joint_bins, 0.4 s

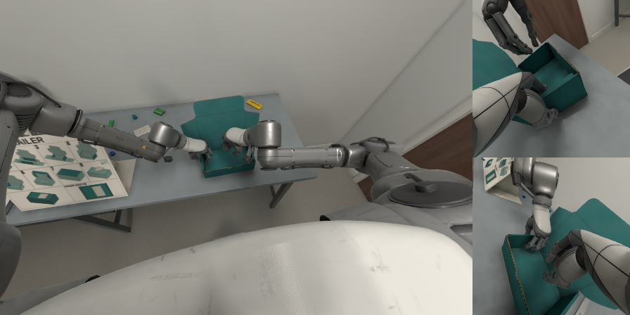R joints 32 49 -63 134 16 -64 48, 500 -86 127, 12 6 -99, 77 63 13, 17, tips 16 34 134, 25 68 135, 7 67 135, -11 67 131. L joints 84 39 -129 99 29 6 42, 541 47 29, 0 -1 -100, 1 100 -1, 4, tips 18 -44 132, 24 -63 135, 6 -64 135, -11 -65 130. Torso joints 818. Base. Head -13 58. Camera 123 -17 682, 52 -12 -85, -23 -97 0

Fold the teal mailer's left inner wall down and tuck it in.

116 92 121 128 76 73 168 31 128 128 128 128 127 128 128 127 128 128 126 128 128 128 128 128 128 128 128 0 128 128 128 128 128 128 128 128 128 128 128 128 128 128 128 128 128 128
